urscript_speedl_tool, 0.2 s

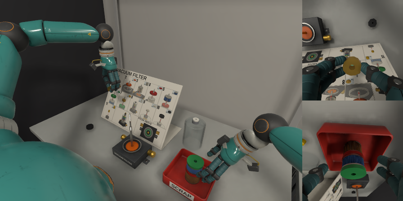R 188 460 377, -43 87 26, -50 1 -87, 90, tips 0 -54 145, 12 53 147, -12 53 147. L -185 329 699, 0 100 -1, -69 1 73, 23, tips 0 21 145, 12 -20 146, -12 -19 146. Base. Camera 563, 0 50 87, 100 0 0

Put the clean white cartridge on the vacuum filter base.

speedl(in_tool([0.029, -0.068, -0.129, 0.17, 0.19, 0.51]), a=5) # right
rq_move(72) # right
set_thumb([0.000, 0.000, 0.000]) # right
set_index([0.000, 0.000, 0.000]) # right
set_middle([0.000, 0.000, 0.000]) # right
speedl(in_tool([-0.008, 0.004, -0.020, 0.00, 0.00, 0.00]), a=5) # left
rq_move(237) # left
set_thumb([0.000, 0.000, 0.000]) # left
set_index([0.000, 0.000, 0.000]) # left
set_middle([0.000, 0.000, 0.000]) # left
set_base([0.000, 0.000, 0.00])
